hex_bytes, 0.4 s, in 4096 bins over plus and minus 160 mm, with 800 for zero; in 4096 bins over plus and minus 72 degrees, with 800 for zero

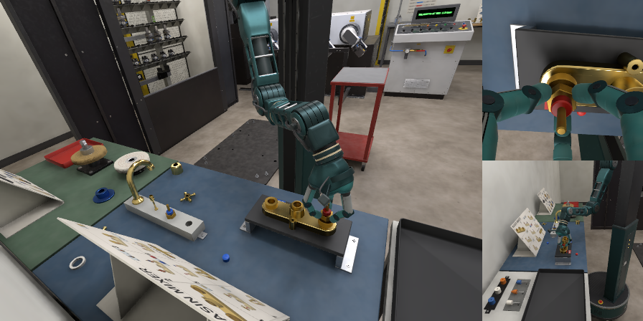R 168 448 424, 0 100 0, -55 0 83, 24, tips 0 -21 151, 17 10 151, -17 10 152. Base. Camera 568, -6 54 84, 99 10 0

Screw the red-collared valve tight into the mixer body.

8097F18018047FA888EFE800800800800800800800800800800800800
